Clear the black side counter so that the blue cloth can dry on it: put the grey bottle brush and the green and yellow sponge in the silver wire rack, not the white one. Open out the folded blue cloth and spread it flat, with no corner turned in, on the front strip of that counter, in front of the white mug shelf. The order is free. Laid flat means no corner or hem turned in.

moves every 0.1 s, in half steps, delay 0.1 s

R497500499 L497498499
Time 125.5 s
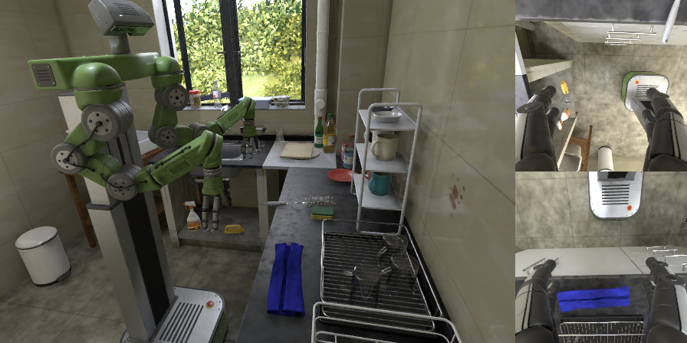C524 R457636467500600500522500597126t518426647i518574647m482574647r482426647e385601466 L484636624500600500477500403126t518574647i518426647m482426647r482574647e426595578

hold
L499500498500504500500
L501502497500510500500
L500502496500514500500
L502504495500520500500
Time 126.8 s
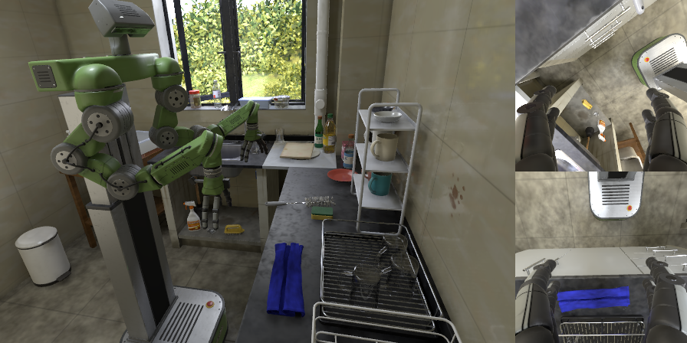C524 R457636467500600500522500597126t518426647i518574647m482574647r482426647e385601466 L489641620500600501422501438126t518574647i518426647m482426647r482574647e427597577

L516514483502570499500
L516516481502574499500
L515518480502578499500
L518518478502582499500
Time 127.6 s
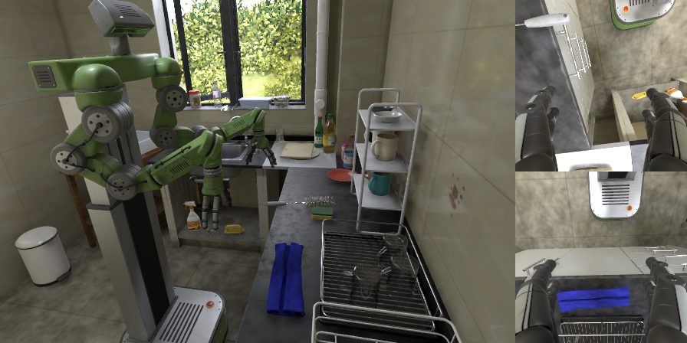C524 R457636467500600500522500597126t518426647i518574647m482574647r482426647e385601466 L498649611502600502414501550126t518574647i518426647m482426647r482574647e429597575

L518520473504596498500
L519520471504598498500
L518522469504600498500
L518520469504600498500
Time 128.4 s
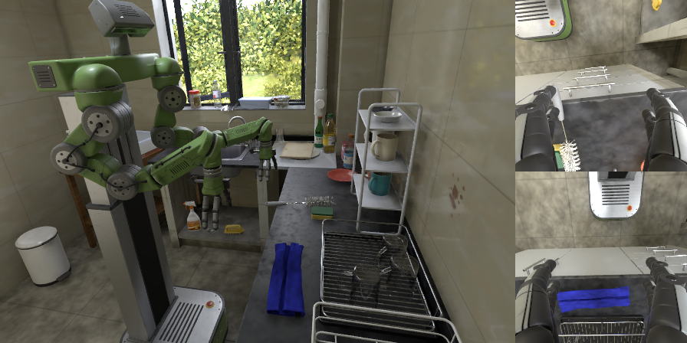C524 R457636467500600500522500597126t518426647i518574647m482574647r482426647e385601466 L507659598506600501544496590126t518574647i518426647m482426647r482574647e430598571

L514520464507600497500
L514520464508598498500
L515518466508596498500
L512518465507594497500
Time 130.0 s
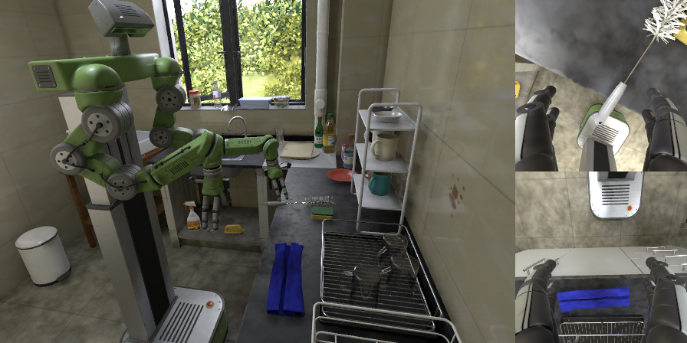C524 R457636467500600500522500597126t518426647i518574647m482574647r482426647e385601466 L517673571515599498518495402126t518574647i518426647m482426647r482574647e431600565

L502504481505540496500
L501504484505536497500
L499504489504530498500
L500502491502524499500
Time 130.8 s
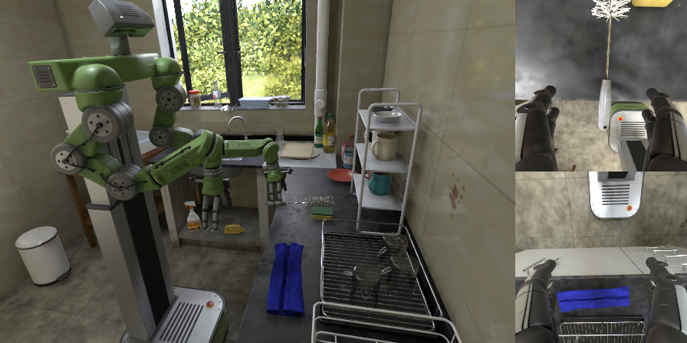C524 R457636467500600500522500597126t518426647i518574647m482574647r482426647e385601466 L517675566517598496476500403126t518574647i518426647m482426647r482574647e431600564

hold
hold
hold
L496498500
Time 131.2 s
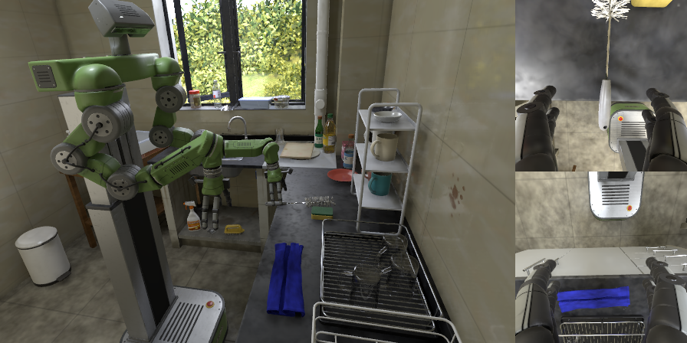C524 R457636467500600500522500597126t518426647i518574647m482574647r482426647e385601466 L517675566517598496476500403126t518574647i518426647m482426647r482574647e431600564

hold
hold
hold
Lt500496500i500504500m500504500r500496500
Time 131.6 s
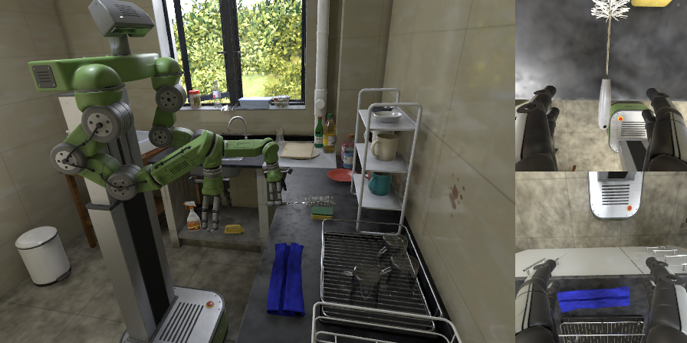C524 R457636467500600500522500597126t518426647i518574647m482574647r482426647e385601466 L517675566517598496476500403126t518574647i518426647m482426647r482574647e431600564

L499504498t500490500i500510500m500510500r500490500
L500508496500502500500t500488500i500512500m500512500r500488500
L500508496t500490500i500511500m500511500r500489500
L500508496t500493500i500511500m500511500r500489500
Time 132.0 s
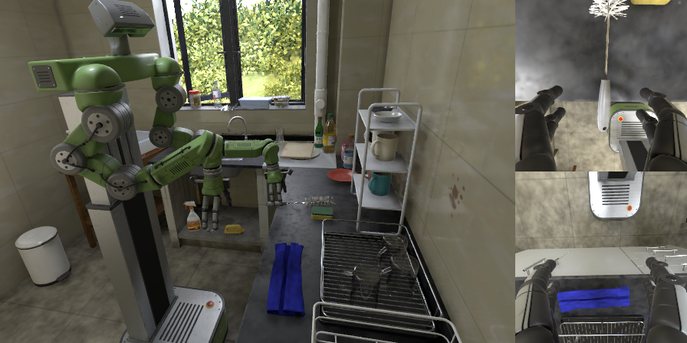C524 R457636467500600500522500597126t518426647i518574647m482574647r482426647e385601466 L517676565517598495475500403109t518563647i518437647m482437647r482563647e431600564

L498510496t500495500i500511500m500511500r500489500
L498510496t500495500i500511500m500511500r500489500
L500508496t500494500i500511500m500511500r500489500
L499508494502502499500t500493500i500511500m500511500r500489500
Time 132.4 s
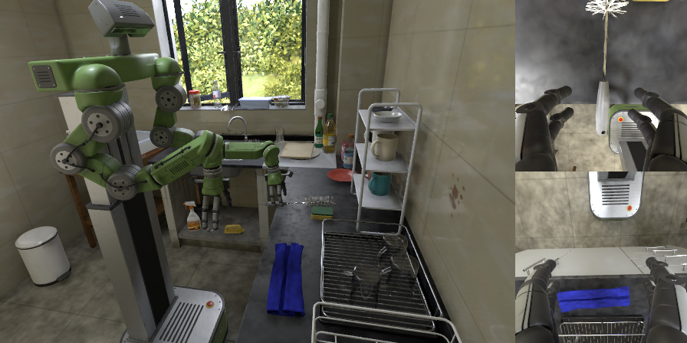C524 R457636467500600500522500597126t518426647i518574647m482574647r482426647e385601466 L518679564517598495475500403088t518555647i518451647m482451647r482549647e432601564

L497510495t500492500i500511500m500511500r500489500
L498510496t500491500i500512500m500512500r500488500
L500508496t500491500i500512500m500512500r500488500
L500508496t500491500i500512500m500512500r500488500
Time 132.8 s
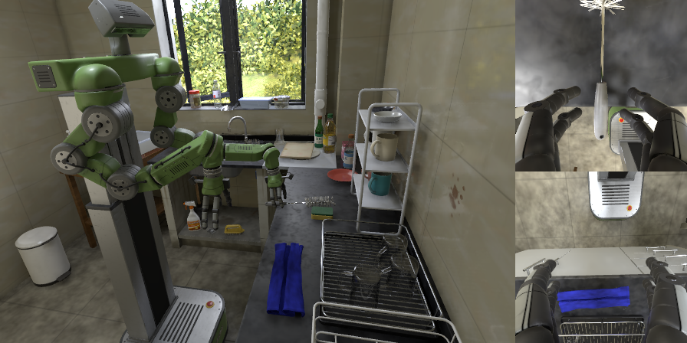C524 R457636467500600500522500597126t518426647i518574647m482574647r482426647e385601466 L518681563517598496475501403064t518545647i518464647m482464647r482536647e432602563

L498510496t500490500i500506500m500506500r500494500
L499510498t500488500i500505500m500505500r500495500
L499510498t500488500
L497510499t500495498i500511497m500511497r500489497
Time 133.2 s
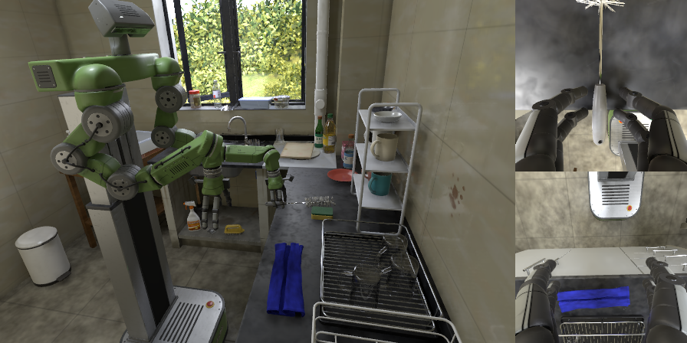C524 R457636467500600500522500597126t518426647i518574647m482574647r482426647e385601466 L518683563517598496475500403042t518531647i518473647m482473647r482527647e433603563

L498498501t500487495i500523492m500524492r500477492
L498498501t500480492i500531486m500532486r500467486
Lt500483494i500526488m500528488r500472488
Lt500492497i500517492m500524489
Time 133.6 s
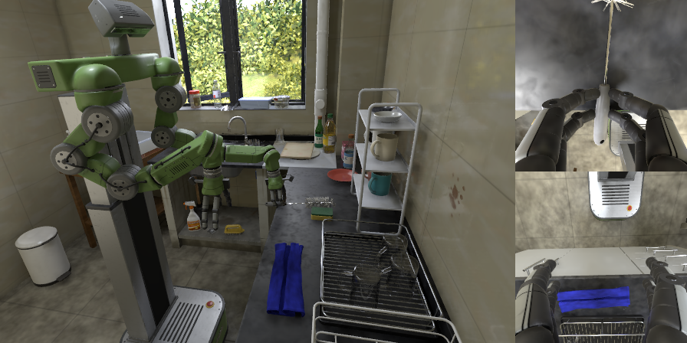C524 R457636467500600500522500597126t518426647i518574647m482574647r482426647e385601466 L518683563517599496475500403009t518516642i518491641m482485643r482518644e433603563

Li500516493m500523490
Lt500492497i500514494m500521491
Lt500509504i500483506m500490504r500503501
Rt500506500i500494500m500494500r500506500 Lt500499501i500502501m500506499r500487496
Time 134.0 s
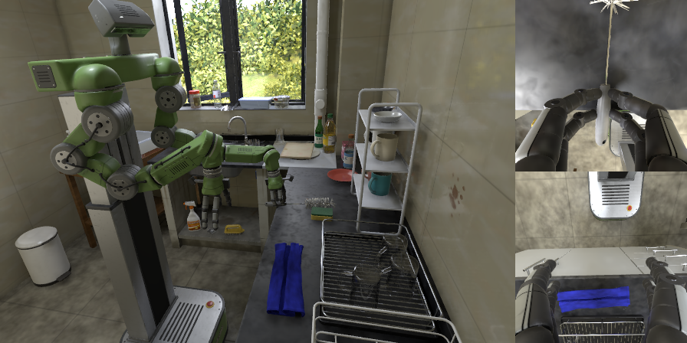C524 R457636467500600500522500597126t518426647i518574647m482574647r482426647e385601466 L518683563517598496475500403007t518516643i518493641m482487643r482519646e432603563

Rt500512500i500489500m500489500r500511500 Lt500489497i500517493m500521491r500474489
Rt500511500i500489500m500489500r500511500 Lt500478491i500531483m500533482r500465482
Rt500509499i500490499m500490499r500510499 Lt500482492i500527485m500531483
Rt500506500i500489500m500489500r500511500 Li500525486
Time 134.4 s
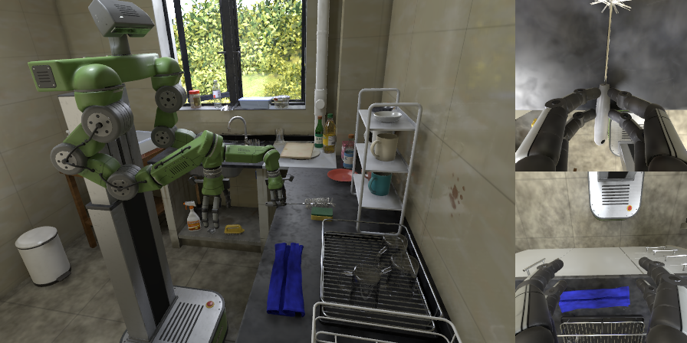C524 R457636467500600500522500597108t518438647i518562647m482562647r482438647e385601466 L518683563517598496475500403008t518516644i518492643m482487644r482518646e433603563

Rt500505500i500489500m500489500r500511500 Lr500465481
Rt500505500i500488500m500488500r500512500 Li500524486
Rt500507500i500489500m500489500r500511500
Rt500508500i500489500m500489500r500511500
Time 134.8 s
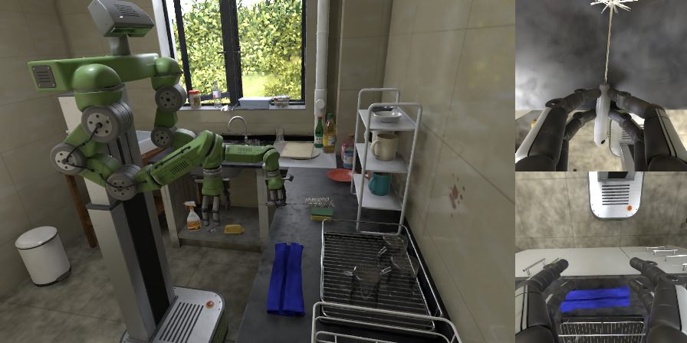C524 R457636467500600500522500597086t518446647i518548647m482548647r482452647e385601466 L518683562517598496475500403007t518515644i518492643m482487644r482518646e432603563

Rt500508500i500488500m500488500r500512500
Rt500509500i500488500m500488500r500512500
Rt500509500i500489500m500489500r500511500
Rt500509500i500495500m500495500r500505500
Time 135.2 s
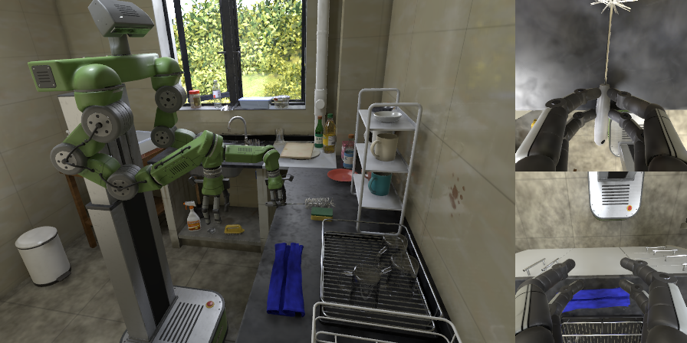C524 R457636467500600500522500597062t518456647i518534647m482534647r482466647e385601466 L518683562517598496475500403007t518515644i518492643m482487644r482518646e432603563

Rt500511500i500496500m500496500r500504500
Rt500503500i500495499m500495499r500505499
Rt500510498i500481495m500481495r500519495
Rt500504500i500499500m500499500r500501500
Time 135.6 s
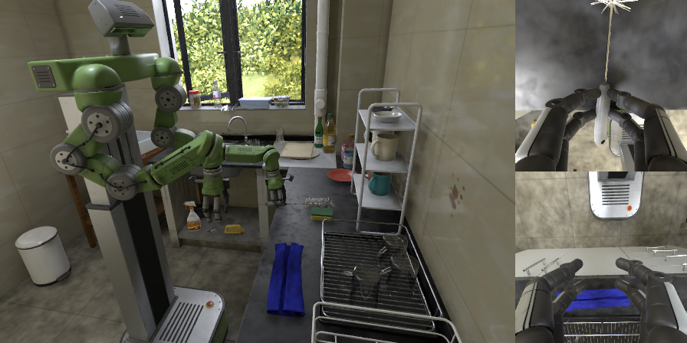C524 R457636467500600500522500597046t518466647i518528646m482528646r482472646e385601466 L518683562517598496475500403007t518515644i518492643m482487644r482518646e432603563

Rt500508499i500494499m500494499r500506499
Rt500500501i500509502m500509502r500491502
hold
R506494490499500498500 L499484498499500503500
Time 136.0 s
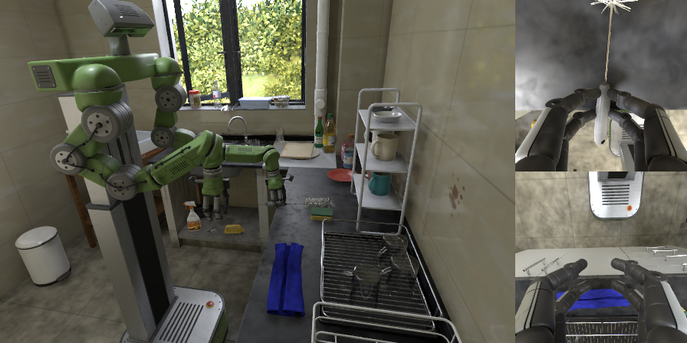C524 R457636467500600500522500597036t518472646i518524646m482524646r482476646e385601466 L518683562517598496475500403007t518515644i518492643m482487644r482518646e432603563

R518486473499498494500 L500460496498498501500
R531474454499498489500 L501434479496496502500t500486493r500464479
R542466435498498486500 L502416457495496503500t500489495m500530483e500482491
R550462425496498482500e522498496 L506416433494496501500e505496487
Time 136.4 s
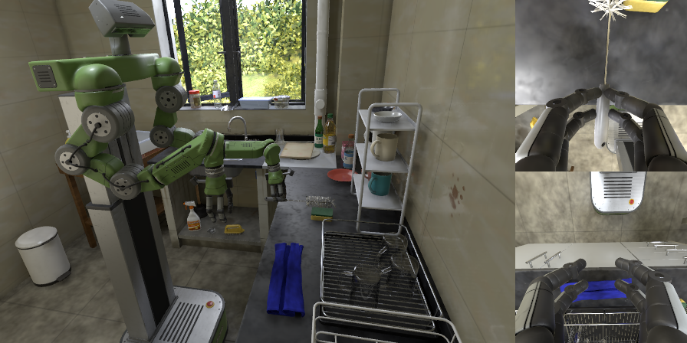C524 R462632459505600500521499598041t518471647i518528646m482528646r482472646e388600466 L519673559517598494476498403002t519512642i518493643m482487644r482518646e432601563

R553460421496496482500e515492495 L507430412492494502500e511502481
R554458423496496482500 L507440404492494502500
R557458424496496482500 L506446402492494502500
R556462422496498482500 L505448400492494502500
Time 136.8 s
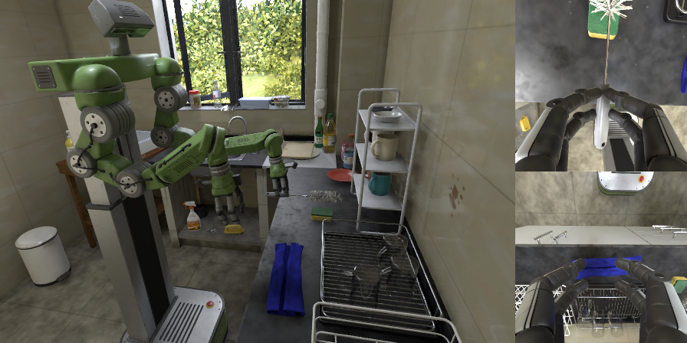C524 R475623443518598498519499598041t518471647i518528646m482528646r482472646e396597463 L520659541516598490480493402002t519512642i518493643m482487644r482518646e433599559

R554460423496498482500 L505446400492496502500
R552460424496496482500 L506446402492496502500
R552460424496496482500 L506446402491494500500r500463479
R551462427496498482500 L506448402491494500500
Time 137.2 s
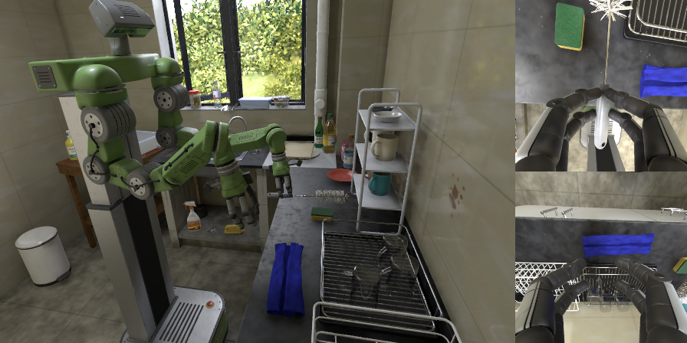C524 R487615426530595496516499599041t518471647i518528646m482528646r482472646e407596456 L522647519515598485484488402002t519512642i518493643m482487644r482518646e438596553

R549464432496498482500 L506448402492494502500
R540470445496498487500 L514446405492496502500
R527478463497498490500 L519448406491496500500
R514486482498500492500 L529450408490492498500r500463478
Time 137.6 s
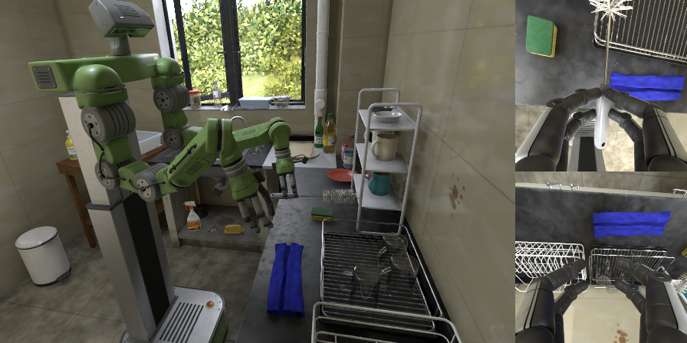C524 R497609412540592495514499599041t518471647i518529646m482529646r482471646e416594448 L524636497515597481489482402002t519512642i518493643m482487644r482518646e445590544

L537450411488488497500
Re514518491 L547450418484482494500t500490495
R497498504 L555452420480478492500
Re512510492 L564456425480476490500
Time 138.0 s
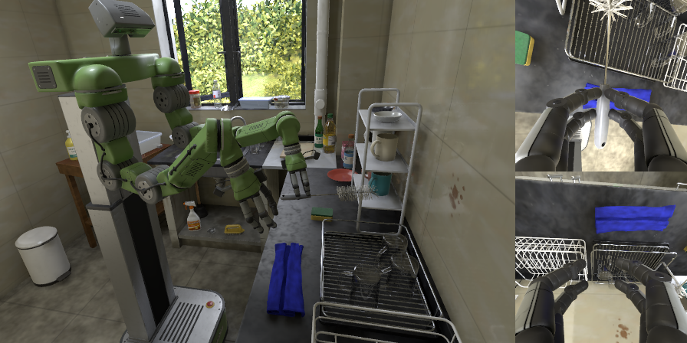C524 R499607410542591494514500599041t518471647i518529646m482529646r482471646e417594446 L533626477519595474499474404002t519512642i518493643m482487644r482518646e455583534

L570458429480474490500
L574460433480474490500t500490496
L575460435480476490500
L569464440481478489500
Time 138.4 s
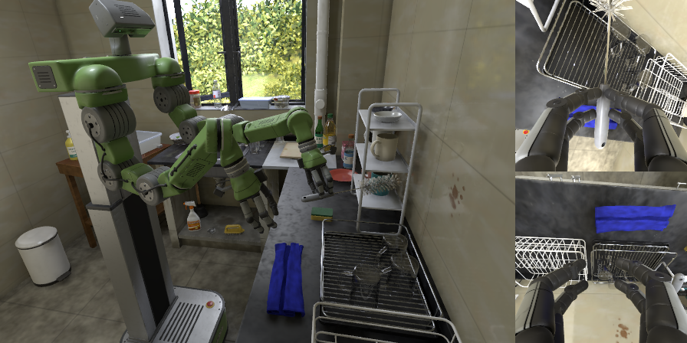C524 R499607410542590494514500599041t518471647i518529646m482529646r482471646e418595446 L549618460530589466515461409002t519512643i518493643m482487644r482518646e465575525

L559468452484480490500
L552474460485482492500
L542478467488486493500m500529484
L529482477490488494500i500524485
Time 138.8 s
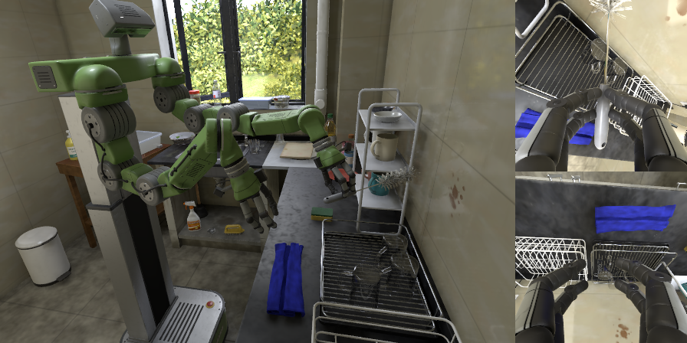C524 R499607410542590494514500599041t518471647i518529646m482529646r482471646e418595446 L562611449539584462525450417002t519512643i518493643m482487644r482518646e473563517

L514488491
hold
hold
Lr500463477
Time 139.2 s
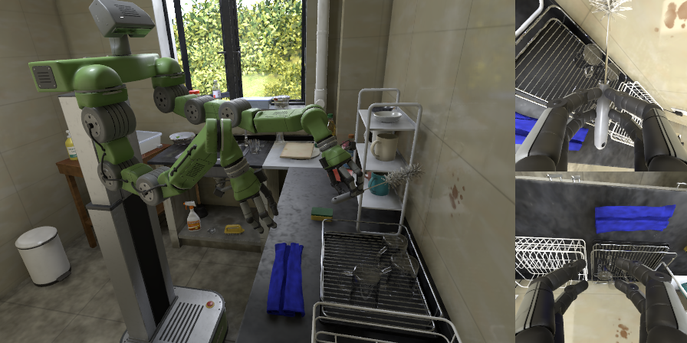C524 R499607410542590494514500599041t518471647i518529646m482529646r482471646e418595446 L565610446542582461527447419002t519512643i518493643m482487644r482518646e475559515

hold
hold
hold
R497498504
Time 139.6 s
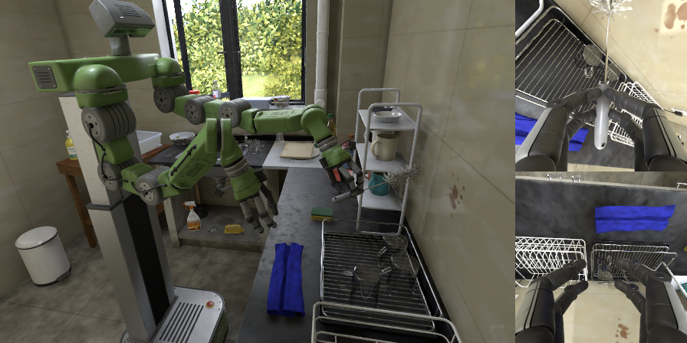C524 R499607410542590494514500599041t518471647i518529646m482529646r482471646e418595446 L565610446542582461527447419002t519512643i518493643m482487644r482518646e475559515

hold
hold
R497496504 L497498504500496500500
L500498504500492500500
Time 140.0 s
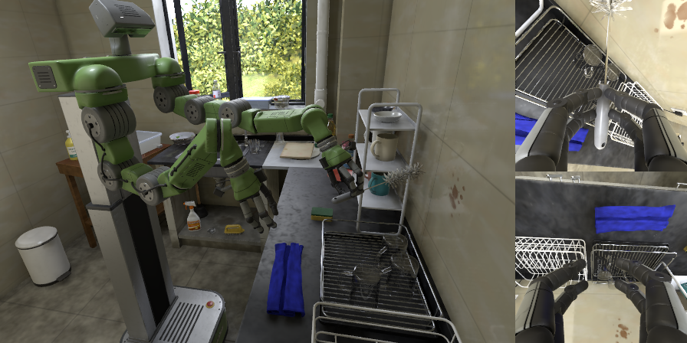C524 R499607410542590494514500599041t518471647i518529646m482529646r482471646e418595446 L565610446542582461527447420002t519512643i518493643m482487644r482518646e475559515

L497496504499490498500t500491496e498508496
L495498504500492500500
R497498504 L496498506500496500500
hold
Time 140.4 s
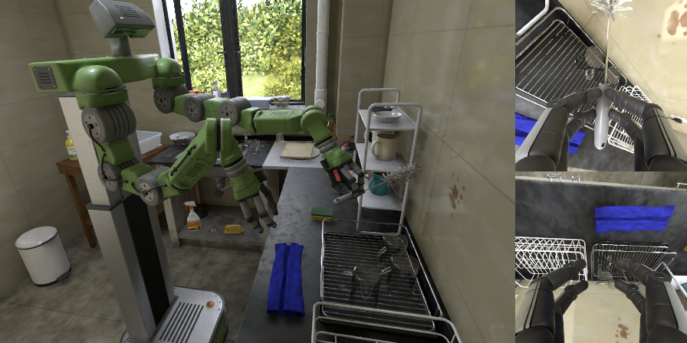C524 R499607410542591494514500599041t518471647i518529646m482529646r482471646e418596446 L566610446544582463532447421002t519512643i518493643m482487644r482518646e475557514

L493500508
hold
hold
hold
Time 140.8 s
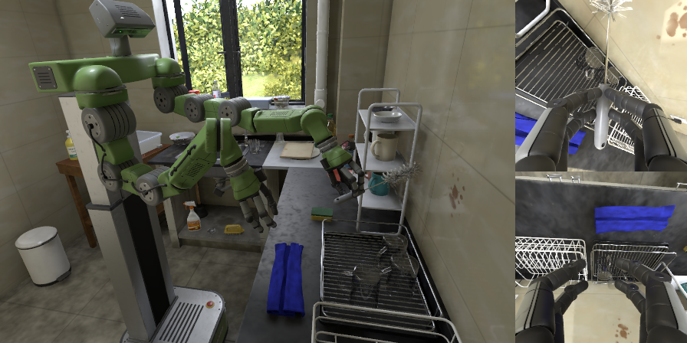C524 R499607411542590494514500599041t518471647i518529646m482529646r482471646e418596446 L566610446545582464532447421002t519512643i518493643m482487644r482518646e475557514

hold
R499500503e504498498 L494498505e500510500
R497506504e503504501 L494506505e501516502
R497516504e504516500 L494516505r500462477e501520502
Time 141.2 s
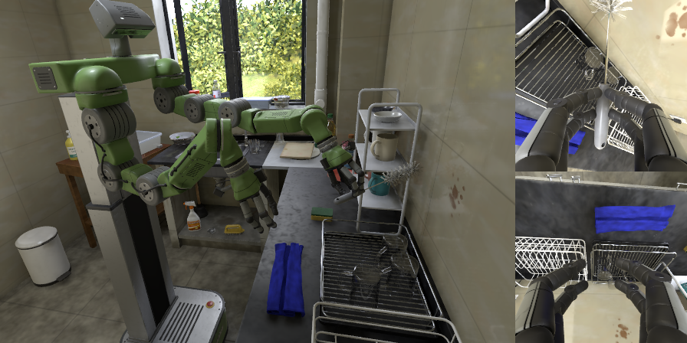C524 R499608411542591494514500599041t518471647i518529646m482529646r482471646e418595446 L566610446545582464532447421002t519512643i518493643m482487644r482518646e475558514

R499524503e505528497 L495524504e502524499
R499534503e505536497 L495534504e501534502
R496542502e505544497 L495540504r500463477e500542500
R496548502e504550498 L496548506e500548500
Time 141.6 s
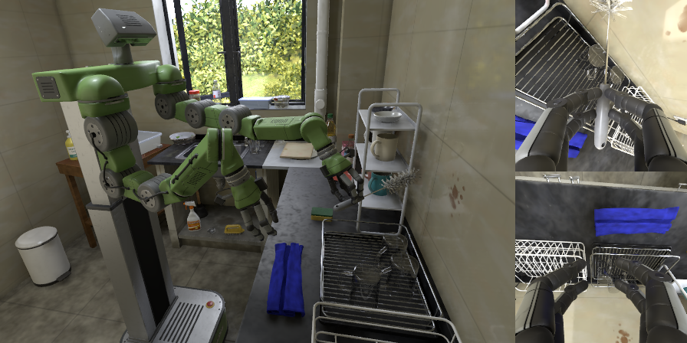C524 R499614411542591494514500599041t518471647i518529646m482529646r482471646e418601446 L566617446545582463532447421002t519512643i518493643m482487644r482518646e475565514

R497556504e502554499 L495556507t500491497e500548500
R499548503e502546499 L494548505r500462476e500538500
R499536503e504536498 L494536505e500532500
R497528504e504530498 L494528505e500530500
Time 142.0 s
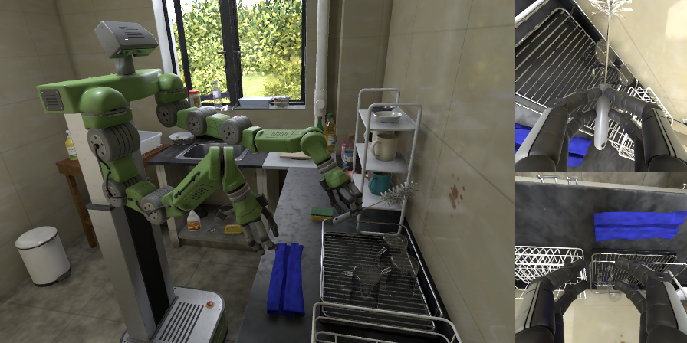C524 R499626411542591494514500599041t518471647i518529646m482529646r482471646e417612446 L566628446545582464532447421002t519512643i518493643m482487644r482518646e475575514

R497530504e504530498 L494528505r500463477e502530499
R497534504e504534498 L494532505e502532499
R498534501e504536498 L495534504e500532500
R498538501e504540498 L495538504r500462476e500536500
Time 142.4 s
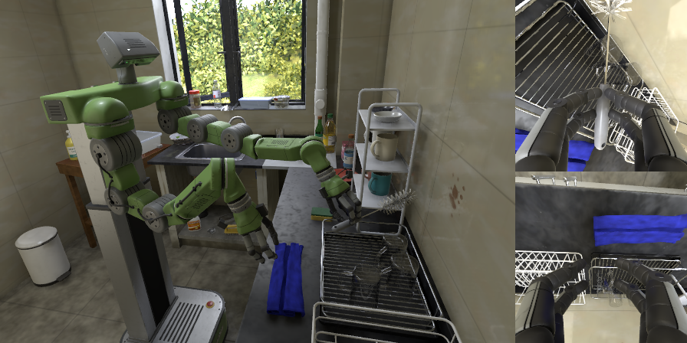C524 R498633411542591494514500599041t518471647i518529646m482529646r482471646e417619446 L566636446545582464532447421002t519512643i518493643m482487644r482518646e475582514

R499538503e504540498 L495536504e500538500
R497538504e504540498 L495538504e500540500
R497542504e504544498 L495540507i501524484e502544499
R497536504e505538497 L495534507e500538500
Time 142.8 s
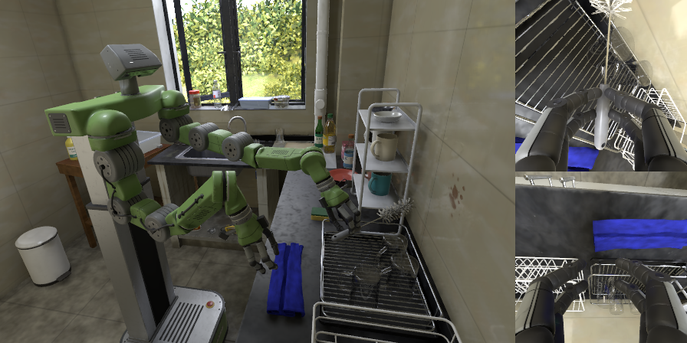C524 R498642411542591494514500599041t518471647i518529646m482529646r482471646e417628446 L566645446545582464532447421002t519512643i518493643m482487644r482518646e475591514

R499528503e505530497 L495528504e500530500
R498536501e504536498 L495534504e500534500
R496542502e504542498 L494542505e500540500
R499538503e504538498 L495536504e500536500
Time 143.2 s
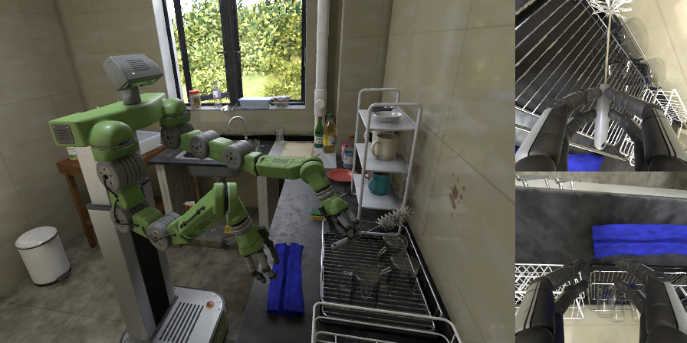C524 R498651411542591494514500599041t518471647i518529646m482529646r482471646e417637446 L566653446545582464532447421002t519512643i518493643m482487644r482518646e475599514

R499536503e504538498 L495536504e500538500
R497536504e504540498 L495536504m501529485e500538500
R497538504e504540498 L495538504i501524484m501529485e500540500
R499542503e504542498 L495540504i501524484m501529485e500542500
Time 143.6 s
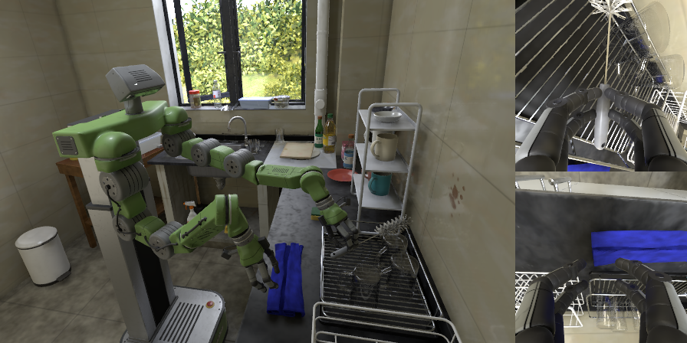C524 R498659411542590494514500599041t518471647i518529646m482529646r482471646e417645446 L566661446545582463532447421002t519512643i518493643m482487644r482518646e475608514

R498542501e504544498 L494542505i501524484m501529485e500544500
R498536501e504538498 L495536504i501524484m501529485e500538500
R499528503e505534497 L494530505i501524484m501530484e502538499
R497520504e507526497 L494522505i501524484m501531483r501463476e501530502
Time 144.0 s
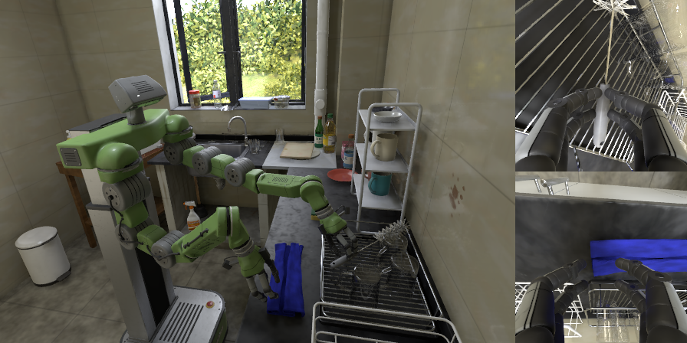C524 R498668411542590494514500599041t518471647i518529646m482529646r482471646e417654446 L566670446545581464532447421000t519511643i518497641m482489644r482513643e475617514

R499510503 L494516505t500484492i500520489m500532482r500472486e502516499
Le501504497
R500500500 L496500502500500500500m500532481
Li500520487r500472485
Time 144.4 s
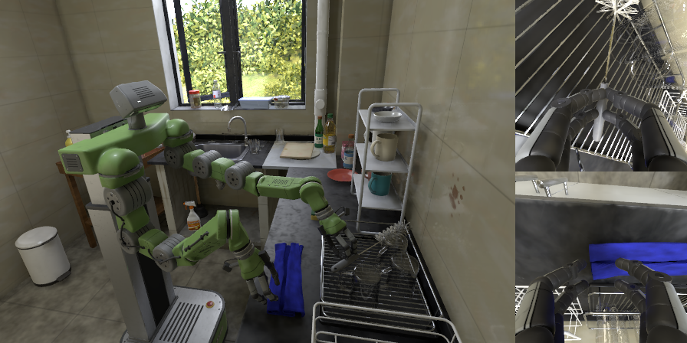C524 R498670411542590494514500599041t518471647i518529646m482529646r482471646e418658446 L566670446545581463531447421000t519510643i518501641m482489645r482510643e475621514

Lr500471484
hold
hold
Lt500485491i500519487
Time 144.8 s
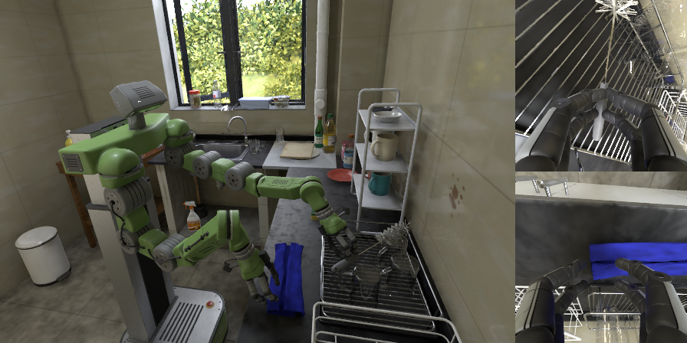C524 R498670411542590494514500599041t518471647i518529646m482529646r482471646e418658446 L566670446545581463531447421000t519510643i518501641m482489645r482509644e475622514

Lt500492495i500511493m500524487r500480490
Lt500499499i500502499m500515493r500489495
Lt500506501i500492503m500505498r500498500
Lt500508502i500489504m500502499r500502501
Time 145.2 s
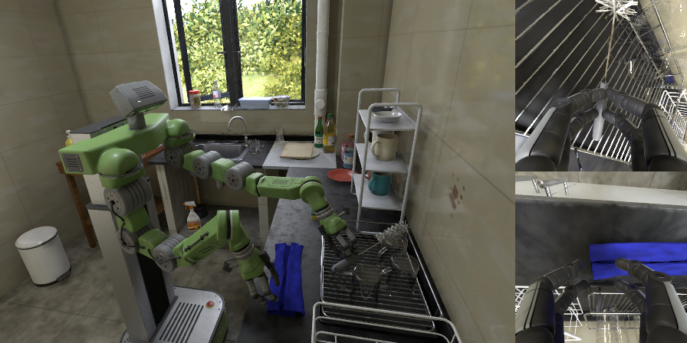C524 R498670411542590494514500599041t518471647i518529646m482529646r482471646e418658446 L566670446545581463531447421000t519512643i518500641m482489645r482509644e475622514

Lt500506502i500490504r500501501
Lt500500501i500498501m500505498r500497499
Li500502499
Lt500497499i500504499
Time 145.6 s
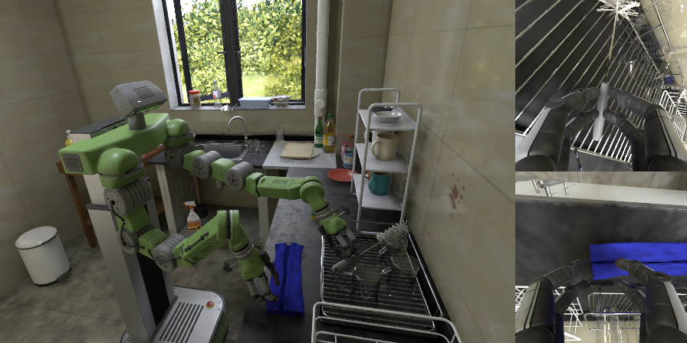C524 R498670411542590494514500599041t518471647i518529646m482529646r482471646e418658446 L566670446545581463531447421010t519517645i518491644m482490645r482511644e475622514

hold
Lt500498500
hold
hold
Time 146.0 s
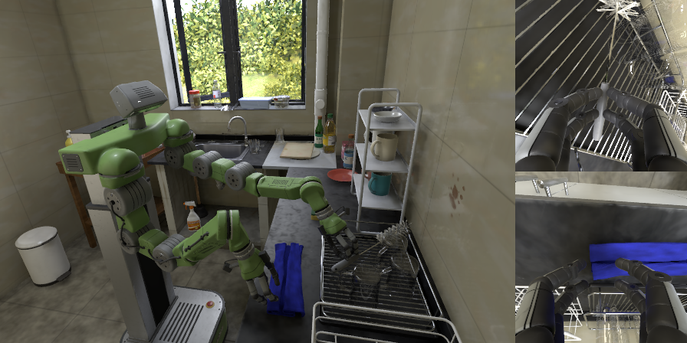C524 R498670411542590494514500599041t518471647i518529646m482529646r482471646e418658446 L566670446545581463531447421004t519515645i518495643m482490645r482511644e475622514

Lt500499500i500501500
hold
hold
hold
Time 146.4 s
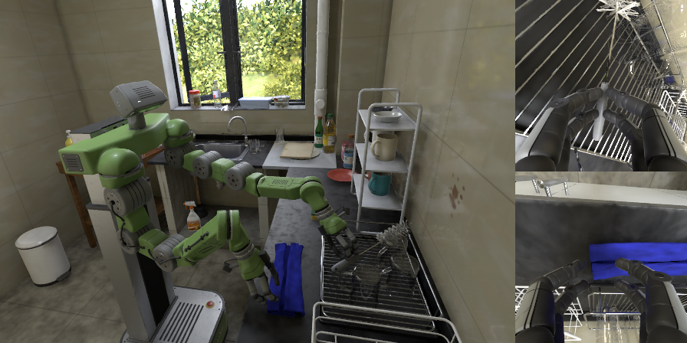C524 R498670411542590494514500599041t518471647i518529646m482529646r482471646e418658446 L566670446545581463531447421002t519514645i518495643m482490645r482511644e475622514

hold
hold
hold
hold
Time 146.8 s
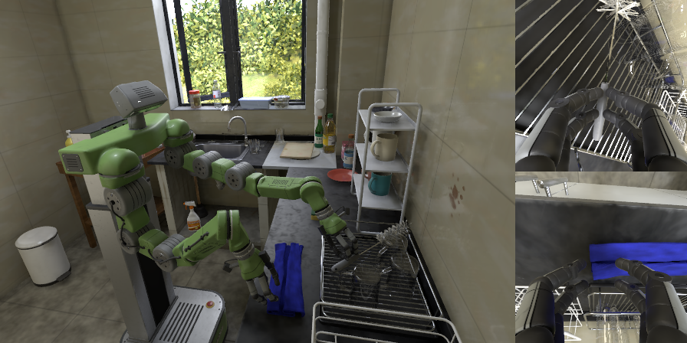C524 R498670411542590494514500599041t518471647i518529646m482529646r482471646e418658446 L566670446545581463531447421002t519514645i518495643m482490645r482511644e475622514

hold
hold
hold
hold
